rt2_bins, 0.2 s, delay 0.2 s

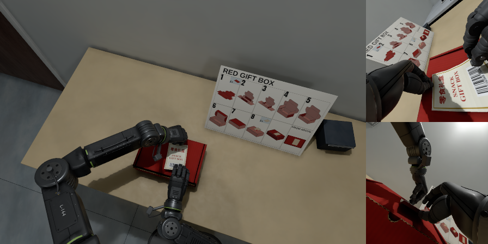R 408 107 112, 80 6 -60, 60 -4 80, 17, tips 13 24 104, 18 53 105, 3 53 105, -10 54 102, -23 55 92. L 521 117 88, 5 -8 -100, -49 86 -9, 0, tips 11 -43 101, 18 -38 104, 3 -41 104, -11 -42 102, -24 -44 92. Base. Camera 220 43 1027, 38 8 -92, 21 -98 0

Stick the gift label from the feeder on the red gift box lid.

0 132 118 128 125 134 131 207 128 128 128 128 128 128 128 128 128 128 128 128 128 128 128 128 128 128 128 128 128 254 128 128 128 128 128 128 128 128 128 128 128 128 128 128 128 128 128 128
